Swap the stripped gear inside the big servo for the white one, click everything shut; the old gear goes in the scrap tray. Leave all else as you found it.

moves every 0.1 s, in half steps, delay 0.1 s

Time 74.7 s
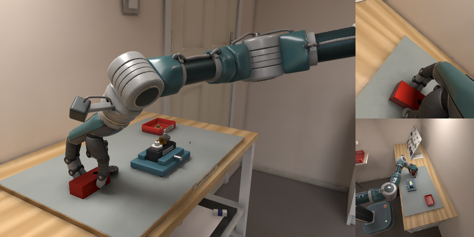C517 R459567377500600500414500551035t515521625i523570625m507571625r490540566l479539559e546514416

Rt500505500i500498500m500495500
Rt500506499i500497499m499498499
Rt502519495i499491498m499492497r500500498l500500498
Rt503531489i498485495m499486494r500500497
Rt503533488i498483495m499484494l501500497
Rt503533488i498481494m499482493r500500497
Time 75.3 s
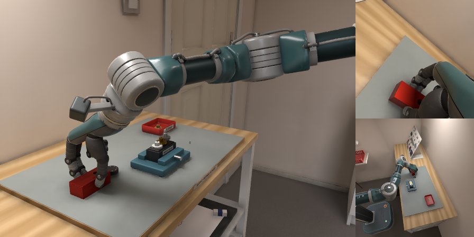C517 R459567377500600500414500551029t515524624i524568625m506569625r491540564l479539558e546514416

Rr500500497l501501498
Rm500483493l500500498
Rr499500497l500500498
hold
Rt503534487r500501497l500501498
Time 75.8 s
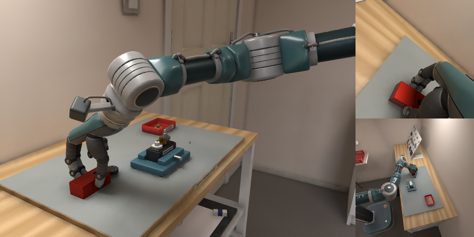C517 R459567377500600500414500551028t515524625i524567625m507568625r490540560l479540554e546514416

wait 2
R501496498r500501499l500501499
R501494498
R503488499
R503480499r499501499
R506458502
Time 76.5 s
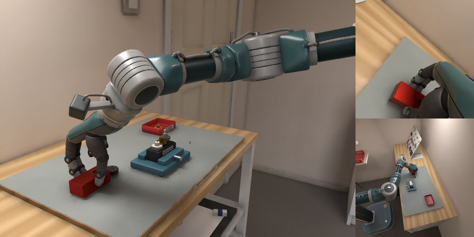C517 R459566377500600500414500551028t515524624i524568625m507568625r490542557l478541551e546513416

R512438509
R529426524e510462542
R548424542e523462564
R566440557e540476581
R580462566e552488588
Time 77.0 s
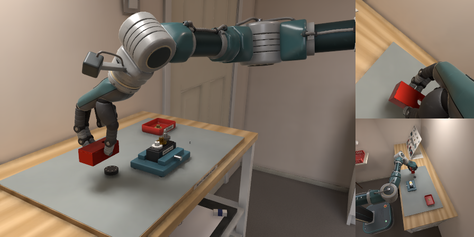C517 R465550382499600500414499551028t515524624i524568625m507568625r490542556l478541551e549506426

R584482572e561498587
R584494572e569502584
R577502563
R564502552
R541506533
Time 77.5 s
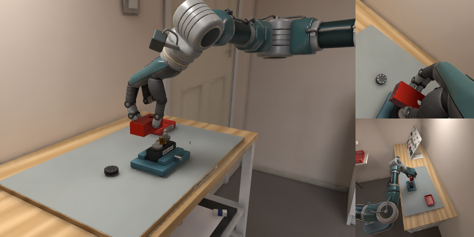C517 R486545401499600500414499551028t515524624i524568625m507568625r490542556l478541551e565505448

R522508515
R507506503
hold
hold
hold
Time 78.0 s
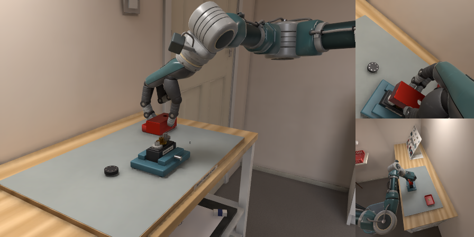C517 R492546406500600500414500551028t515524624i524568625m507568625r490542556l478541551e571506453

R501510498500502500500
R501522498500504500500
R501526498t505534487r500501499
R501526498
R501526496
R501522498
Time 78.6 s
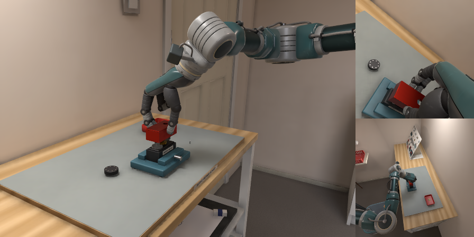C517 R492551406500600500415500552028t516524624i524568625m507568625r490543556l478541551e571509453

R501514498
hold
hold
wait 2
R501500498500496500500
hold
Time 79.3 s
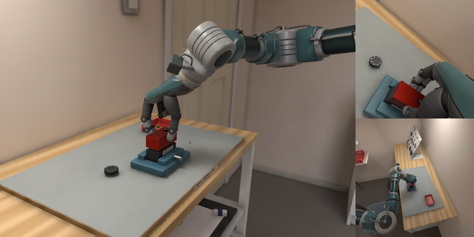C517 R492555406500600500415500553028t516524624i524568625m507568625r490543556l478541551e571511452

R501502498500498500500
R500502496
R501502496
R501502496
R501502498
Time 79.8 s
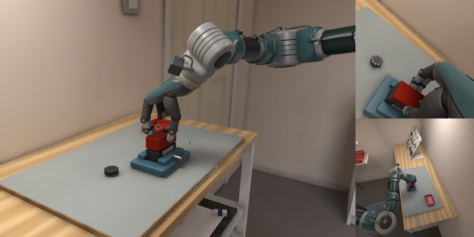C517 R492555406500600500414500551028t516524624i524568625m507568625r490543556l478541551e572511453

R501502498
Rt503534487m499484494
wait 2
R501502498
R501506498
R501508498
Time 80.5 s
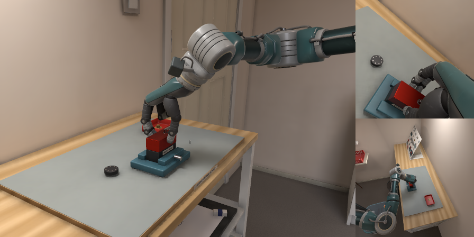C517 R492556406500600500414500551028t516524624i524568625m507568625r490543556l478541551e572511453

R501508498
R501508498
Re500498500
R501502498
R501498498
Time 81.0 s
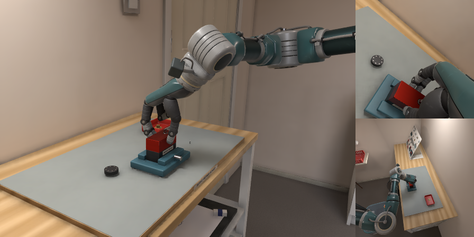C517 R492556406499600500414500551028t515524624i524568625m507568625r490543556l478541551e572511453

R501496498
R501494498
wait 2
Rt501518495i499491498m499492497
Rt500501500i500499500m500499500
Rt500499500i500501500m500501500
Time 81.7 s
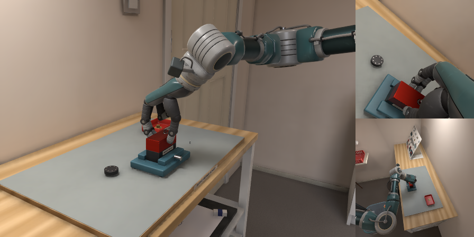C517 R492556406500600500414500551029t515524625i524568625m507568625r490543556l478541551e572511453

Rt500499500i500502500m500501500
Rt500499500i500502500m500502500
Rt500498500i500502500m500503500
Rt500493500i500507500m500507500r500498504l500499502
Rt500495500i500505500m500505500l501498505
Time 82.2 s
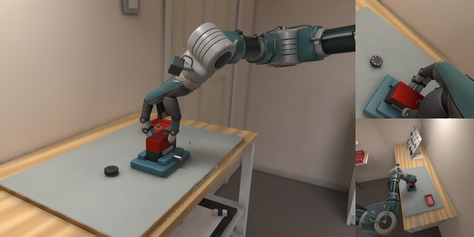C517 R492555406500600500414500551037t515520625i524571626m507572626r490543556l478541551e572510453

Rt500498500r500498507l500499504
hold
R501498496r500500504l500500502
R501492496r500500502
R501484498r500500502
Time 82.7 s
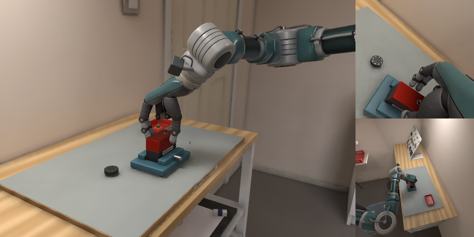C517 R492555406500600500414500551044t515517625i524576626m507576626r490540564l478540557e572510453

R501478498l500500502
R492474493r500500501
R475468482l501500501
R449472470l501500501
R426490457e439486445
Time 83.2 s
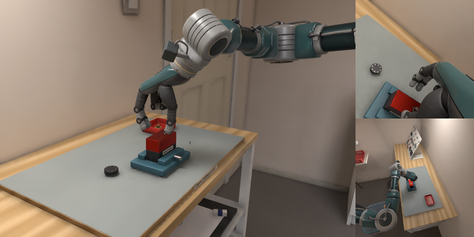C517 R488548404500600500414500551044t515517625i524576626m507576626r490540566l478540559e569508451

R418514452l500499501
R419532453
R437548463
R460558476
R480556486
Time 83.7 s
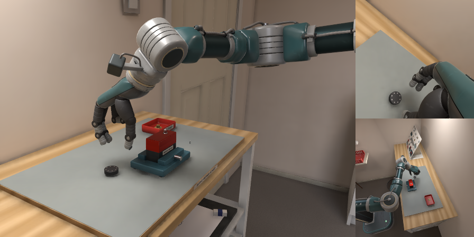C517 R468555393501600500414501551044t515517625i524576626m507576626r490540566l478539560e555508435

R494540493
R499522497
hold
R501502498
hold
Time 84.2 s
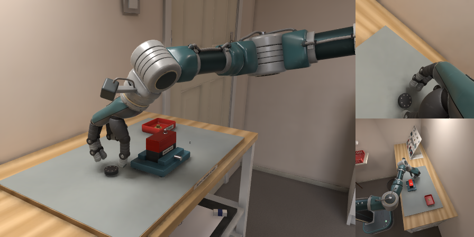C517 R466563392500600500414500551044t515517625i524576626m507576626r490540566l478539560e553513431

hold
R501514496e499500497
R501528496
R500526496
R501518498
R501508498
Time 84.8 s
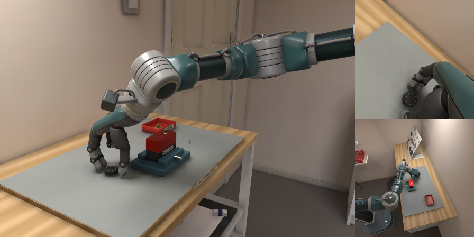C517 R466568392500600500414500551044t515517625i524576626m507576626r490540566l478539560e554515431

hold
hold
Rt500504500i499496500m500496500
Rt500506500i499494500m500494500
Rt500506500i500494500m500494500
Rt500506500i500494500m500494500
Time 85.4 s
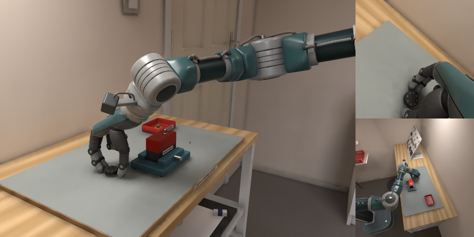C517 R466569392500600500414500551035t515521625i523571626m507571626r490540566l478539560e554515431

Rt499506500i500494500m500494500
Rt499506500i500494500m500494500
Rt500501499i500494499m500497499
Rt501506498i500497499m499497498
Rt502515496i499495498m499494497r500500498l501501498
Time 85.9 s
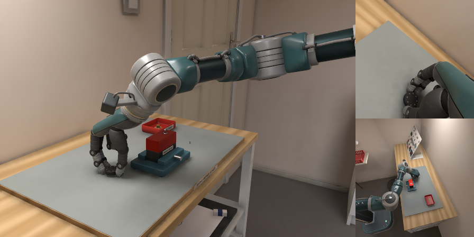C517 R466569392500600500414500551025t515524625i524564626m507565626r490540566l478539560e554515431

Rt502523494i498492498m499492497r500500497
Rt502522494i498490497m500491497r500500497l501500497
Rr500500497l501500497
Ri499489496m500490496r500500497
Rr500500497l500500498
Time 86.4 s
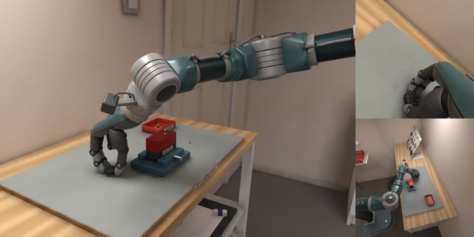C517 R466569392500600500414500551022t515528624i524565626m506565625r490540562l479539556e554515431

Rr500500497l500500498
hold
Rr500501497l500501498
hold
hold
Rr500501499l500501499
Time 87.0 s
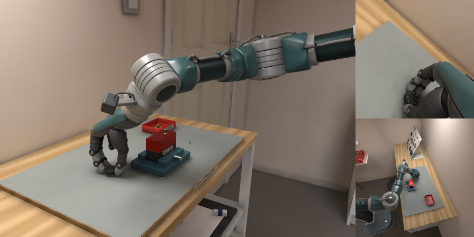C517 R466569392500600500414500551022t515528624i525564625m506565625r490541557l479540552e554515431

R501494498
R501488498
R503480499r499501499l500501499
R504466500
R508448501
R520432510
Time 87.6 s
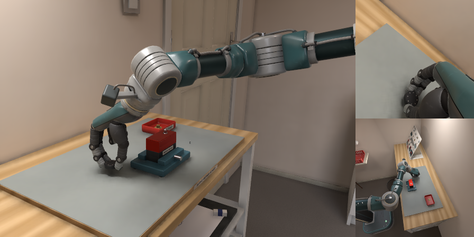C517 R466564392500600500414500551022t515528624i525564625m506565625r490542556l478542551e554513431

R535424520e515462535
R555438531e529468549
R568456541e544482559
R577476546e555492563
R579492545
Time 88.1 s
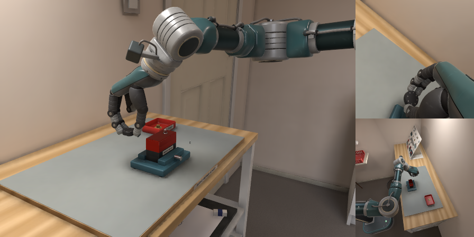C517 R477548399499600500414499551022t515528624i525564625m506565625r490542556l478542551e560506443

R569500539
R553502530
R532506516
R517508506
R506506500
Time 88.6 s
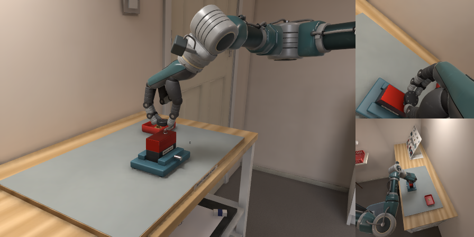C517 R493547409499600500414500551022t515528624i525564625m506565625r490542556l478542551e574507455

hold
hold
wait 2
R501502496
R501504496
R501504496
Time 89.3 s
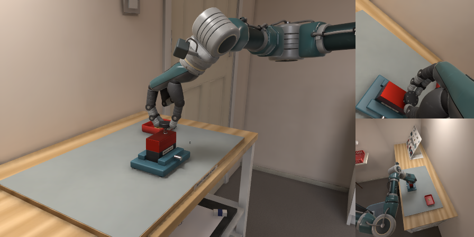C517 R494549409500600500414500551022t515528624i525564625m506565625r490542556l478542551e574507455

R501504498t503520494i497489497m500491497r500501500
R500504500
hold
R501502498
R501506496
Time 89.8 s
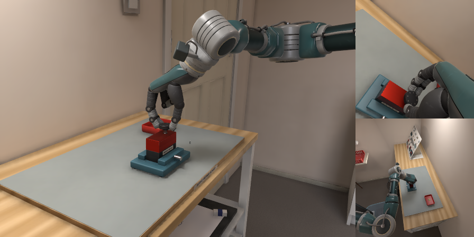C517 R494549409500600500414500551022t516528625i523565625m506565625r490543556l478542551e574508455

R501508496
R501506498
hold
hold
R501502498
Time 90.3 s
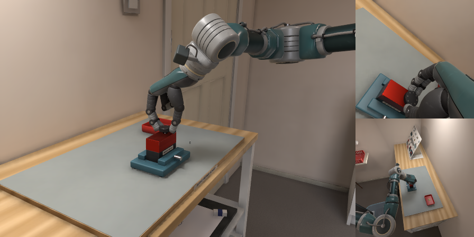C517 R494551409500600500414500551022t516528625i523565625m506565625r490543556l478542551e575509455

R501506498
R501508496t501520494
hold
R501506498
hold
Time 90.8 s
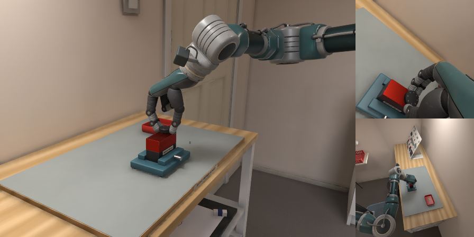C517 R494552409500600500414500551022t516528625i523565625m506565625r490543556l478542551e575509455

R501502498
R501498498
R501496498
hold
hold
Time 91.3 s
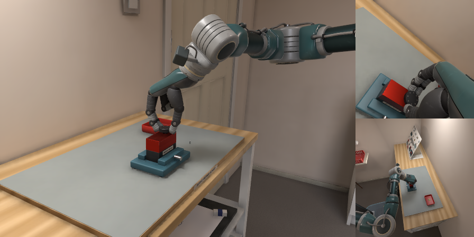C517 R494551409500600500414500551022t516527625i523565625m506565625r490543556l478542551e574509455

hold
Rt500511497i499494498m500496498
R501496496t501500500i500499500m500499500
Rt500499500i500501500m500501500
R501494496t500499500i500502500m500502500
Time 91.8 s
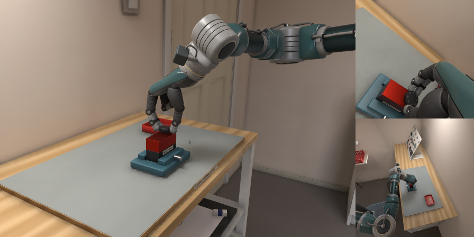C517 R494551409500600500414500551025t516526625i523565626m506565626r490543556l478542551e574509455

R501494498t500499500i500502500m500502500
R501490498t500498500i500503500m500503500
R501486498t500493500i500508500m500508500r500499504l501498502
R501478496t500488500i500512500m500513500l500499502e497484501
R502462494t500485500i500516500m500516500r500498506l500499504e494472500
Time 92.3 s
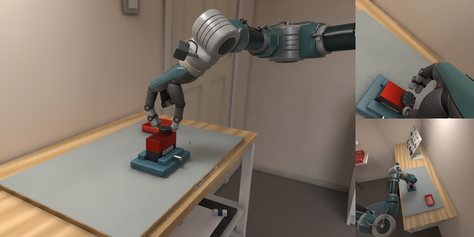C517 R494549409500600500414500551037t515521625i523573626m507573626r490542558l478541552e574508455

R507446494t500483500i500517500m500516500r500500504l500499503e496474500
R518432487t500483500i500517500m500516500r500501503l501498504e496468500
R529428481t500483499i500516499m500517499r500500502l501499503
R529440481t500486498i500511499m500515499r500500502l501499503
R523458485i500508499
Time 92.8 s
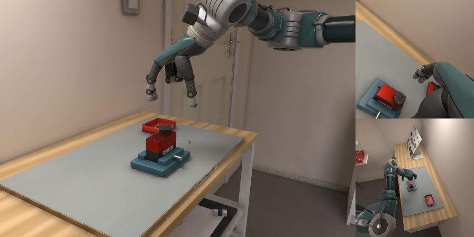C517 R498532406499600500414500551091t515493624i524600625m507600625r490542564l479539558e574500456

R512480492i500504499r500499501l500500502
R504494495
Rr500499501
hold
hold
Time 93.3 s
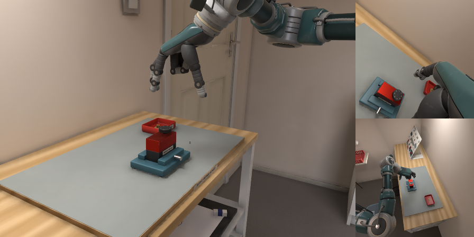C517 R500529405500600500414500551096t515488623i523603625m507606625r490541566l478539560e573497456

hold
hold
hold
hold
hold
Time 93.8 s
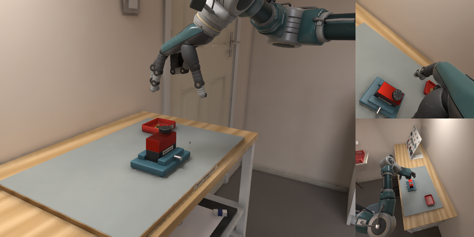C517 R500529405500600500414500551096t515488623i523603625m507606625r490540566l478539560e573497456

done
